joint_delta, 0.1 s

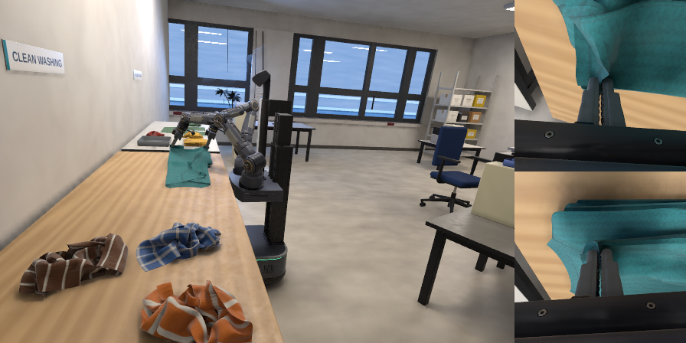R joints -30 -14 -8 127 -38 64 33, 325 -236 896, 31 -13 -94, 0 99 -13, 2. L joints -53 63 -16 45 -10 59 50, 565 -240 898, 44 -22 -87, 1 97 -24, 2. Torso joints 338. Base. Camera 423 1840 1318, -22 -94 -28, -98 21 7

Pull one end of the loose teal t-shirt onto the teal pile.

R503500497504497495499498 L499501500504500495502498 B500500500
